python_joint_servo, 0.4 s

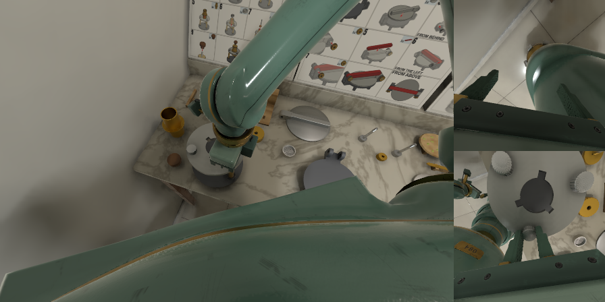R joints 121 16 -120 135 111 -68 79, 283 -70 967, 0 -1 -100, 79 -61 0, 24. L joints -14 14 -27 63 15 -45 39, 118 235 468, 0 0 -100, 0 -100 0, 110. Torso joints 336. Base. Head -15 64. Camera 127 -16 1351, 42 -11 -90, -26 -97 0
right.servo_j([2.116, 0.287, -2.098, 2.363, 1.930, -1.192, 1.373])
right.gripper.move(0.024)
left.servo_j([-0.242, 0.246, -0.475, 1.103, 0.268, -0.780, 0.681])
left.gripper.move(0.110)
torso.move(0.336)
base.move(0.000, 0.000, 0.000)
head.move(-0.261, 1.116)

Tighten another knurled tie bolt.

right.servo_j([2.115, 0.287, -2.099, 2.361, 1.929, -1.192, 1.377])
right.gripper.move(0.038)
head.move(-0.261, 1.114)
